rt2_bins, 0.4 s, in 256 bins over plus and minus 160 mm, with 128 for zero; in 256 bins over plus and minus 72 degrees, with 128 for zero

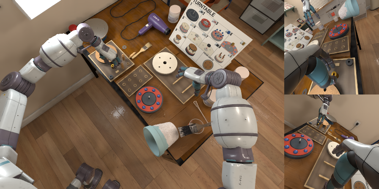R 899 -215 904, 1 0 -100, 38 92 0, 119, tips 21 -14 151, 30 130 153, 6 130 154. L 837 266 806, 0 0 -100, -19 98 0, 26, tips 21 -35 153, 33 -81 155, 9 -81 155. Base. Camera 481 -184 1695, 29 18 -94, 51 -86 -1

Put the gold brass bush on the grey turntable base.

0 128 128 128 128 128 128 0 128 128 128 128 128 128 128 128 128 128 129 119 128 128 128 199 128 128 128 128 128 128 128 128 128 128 128 128
